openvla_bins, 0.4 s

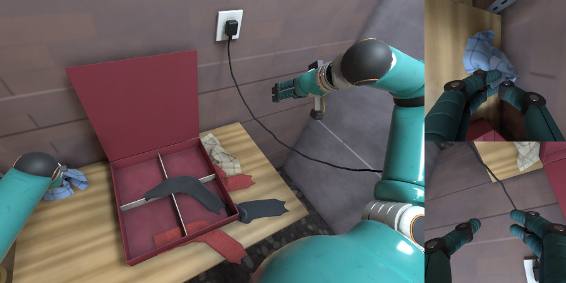R 212 -129 579, -20 2 98, -98 5 -20, 40, tips 0 -29 146, 12 28 146, -12 28 146. L -478 102 624, -50 19 84, -27 -96 6, 0, tips 0 2 146, 12 0 144, -12 -1 147. Base. Camera 1447, 8 -65 -75

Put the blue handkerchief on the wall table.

128 128 128 128 128 128 81 128 128 128 128 128 128 128 128 128 145 151 156 121 138 121 0 128 128 128 128 128 128 128 128 128 128 128 128
